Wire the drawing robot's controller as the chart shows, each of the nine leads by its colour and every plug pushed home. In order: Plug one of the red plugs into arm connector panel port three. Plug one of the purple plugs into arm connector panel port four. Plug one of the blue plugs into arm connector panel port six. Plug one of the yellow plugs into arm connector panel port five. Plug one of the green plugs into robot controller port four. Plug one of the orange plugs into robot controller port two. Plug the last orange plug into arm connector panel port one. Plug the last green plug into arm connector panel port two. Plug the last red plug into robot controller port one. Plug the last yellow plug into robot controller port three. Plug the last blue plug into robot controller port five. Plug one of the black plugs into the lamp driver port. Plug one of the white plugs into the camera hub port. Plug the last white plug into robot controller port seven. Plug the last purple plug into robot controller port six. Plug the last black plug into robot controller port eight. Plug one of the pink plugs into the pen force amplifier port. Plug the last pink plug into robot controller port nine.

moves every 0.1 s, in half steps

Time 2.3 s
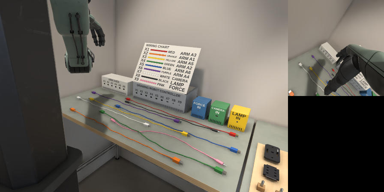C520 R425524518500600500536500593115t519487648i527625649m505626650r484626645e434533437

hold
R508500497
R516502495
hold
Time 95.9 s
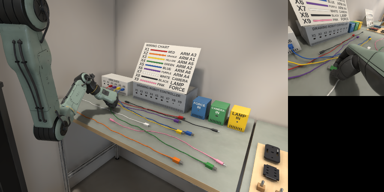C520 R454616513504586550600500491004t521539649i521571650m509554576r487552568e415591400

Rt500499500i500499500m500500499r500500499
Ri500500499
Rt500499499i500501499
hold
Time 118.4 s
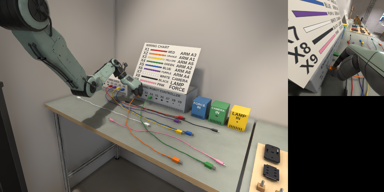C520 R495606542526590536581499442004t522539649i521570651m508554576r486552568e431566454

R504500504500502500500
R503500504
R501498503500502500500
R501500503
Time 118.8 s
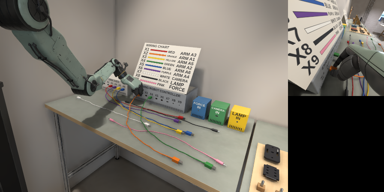C520 R496606543527590535580499441004t521539649i521570651m508554576r486551568e432565455

Rt501510497i502489496
Rt501512497i502488496
Rt502516495i503484494
R501500503t503525492i505475490m500500501r500500501
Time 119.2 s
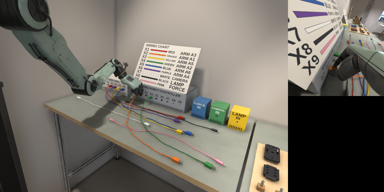C520 R496606543527590535580499440003t521539649i523570651m508554576r486551568e432564455

Rt504531488i506469486
R500500504i501467484
R500500509500502500500i497466483m500500499r500501499
R501502507500506500500t507526490i503470487
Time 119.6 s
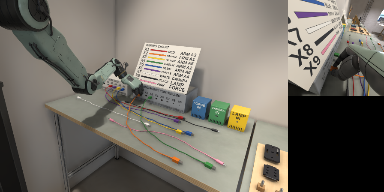C520 R496606544528590535579499439002t518541648i522570651m508554576r486552568e432564456

R503502508500506500500t508522492i504475490
R505504512500508500500t508526491i505472488
R505504516500510500500t507528489i503468485
R505502518500508500500t507529488i502466483
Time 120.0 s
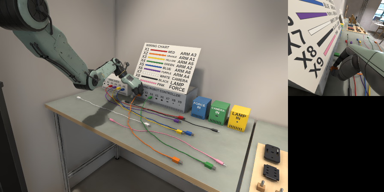C520 R496606545530590533575499434002t518541648i521570651m508554576r486552567e432559460

R505504516500508500500t509529488i506468485
R505504516502506501500t510529488
R506504519502506501500
R505506521502506501500
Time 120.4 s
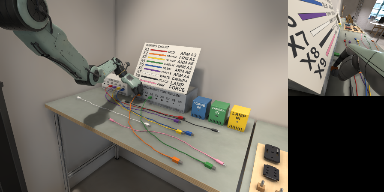C520 R497606546532590531571499430001t518542648i521571651m508554576r486552567e433555464

R505506521500504500500t505529488
hold
R504504515502500501500
hold
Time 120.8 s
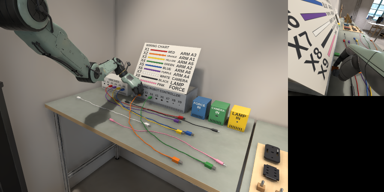C520 R497606547533590530569499428000t515543647i521572651m508554576r486552567e434552466

hold
R500502504t504514496i503482494
R498500499500500500500t500499500i500499500
R498500499i500501500
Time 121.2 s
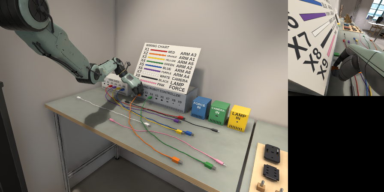C520 R497606547533590530569499428003t515542647i521573651m508554576r486552567e433553465

hold
Rt500500499i500500499
Rt500499500
Rt500495500i499504499m500500501r500500501
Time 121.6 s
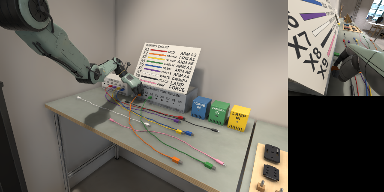C520 R497606547533590530569499428005t515541647i521575651m508554576r486552567e433553465

Rt502492501i499506499m500501504r500498505
R499500497t503494501m500498508r500499506
R499498497t504497501i500501500m500499505r500499506
R496484494t503497501i500501500m500499507r500499506
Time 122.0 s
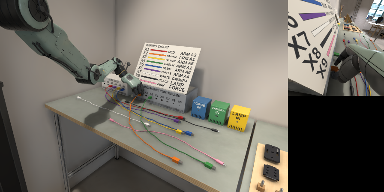C520 R497605546533590530569499428014t518534648i520580650m508553583r486550574e433554465

R491468487m500500507r500498505
R486456473497494501500r500498504
R485450459494490499500
R489454446489486499500
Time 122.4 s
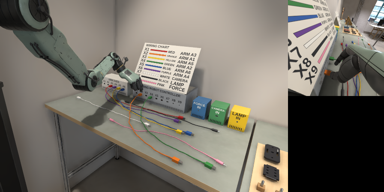C520 R493595539531590529573497432016t519532649i520581650m508552589r487548579e431561459

R498464437487482500500
R508476426485480499500
R519488411481476497500
R531498397477470497500
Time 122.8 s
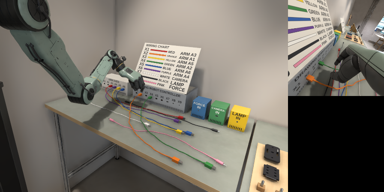C520 R496591521527594523584489447016t519532649i520581650m508553589r487548579e430572446

R537504389474468498500
R540508386474468498500
R540510386477468497500
R540508386477466497500
